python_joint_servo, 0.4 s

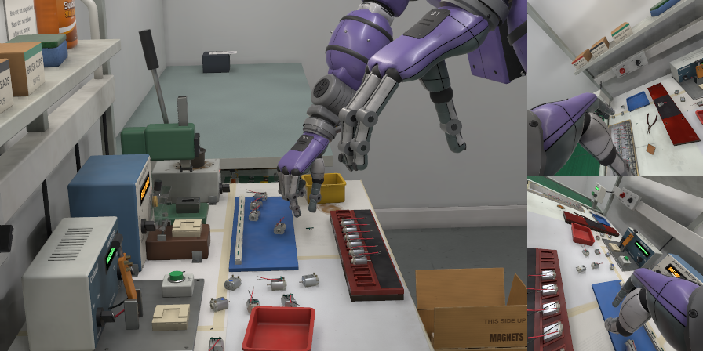R joints 12 114 -32 115 15 4 79, 386 -391 82, -1 5 -100, 92 39 1, 12, tips 15 28 124, 15 66 125, 6 44 73, -10 40 66. L joints 94 42 -21 108 53 -115 31, 534 264 370, 0 0 -100, -100 0 0, 96, tips 15 12 123, 21 -106 124, 4 -106 125, -13 -107 122. Torso joints 405. Base. Camera 903 948 570, -30 -91 -28, -95 32 -3
right.servo_j([0.208, 1.984, -0.564, 2.011, 0.254, 0.078, 1.374])
right.gripper.move(0.012)
right.move_thumb(0.015, 0.028, 0.124)
right.move_index(0.015, 0.066, 0.125)
right.move_middle(0.006, 0.044, 0.073)
right.move_ring(-0.010, 0.040, 0.066)
left.servo_j([1.643, 0.740, -0.370, 1.880, 0.928, -2.004, 0.534])
left.gripper.move(0.096)
left.move_thumb(0.015, 0.012, 0.123)
left.move_index(0.021, -0.106, 0.124)
left.move_middle(0.004, -0.106, 0.125)
left.move_ring(-0.013, -0.107, 0.122)
torso.move(0.405)
base.move(0.000, 0.000, 0.000)

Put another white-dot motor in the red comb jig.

right.servo_j([0.235, 1.949, -0.590, 1.850, 0.494, -0.161, 1.558])
right.move_middle(0.006, 0.043, 0.074)
right.move_ring(-0.010, 0.041, 0.066)
left.servo_j([1.643, 0.740, -0.371, 1.880, 0.927, -2.005, 0.534])
